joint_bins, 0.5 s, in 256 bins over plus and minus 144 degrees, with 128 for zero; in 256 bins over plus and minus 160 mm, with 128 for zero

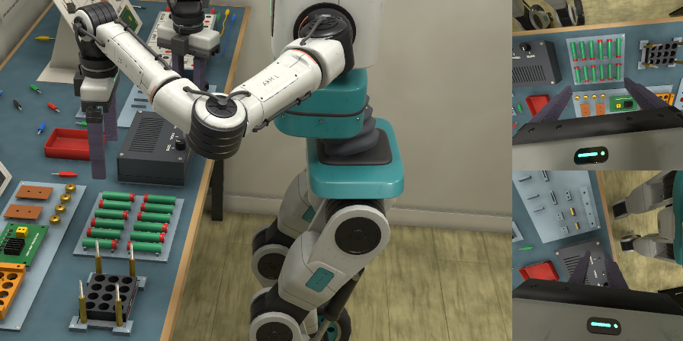R joints 87 17 -84 117 90 -96 36, 320 -18 122, 0 -1 -100, -89 45 0, 36. L joints 78 57 -64 104 87 -107 46, 449 299 165, 0 0 -100, 0 100 0, 128. Torso joints 342. Base. Camera 178 1660 984, -1 -85 -53, -100 -1 4

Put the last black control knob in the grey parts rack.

128 110 126 110 126 130 128 71 128 128 128 128 128 128 128 255 129 128 128 128
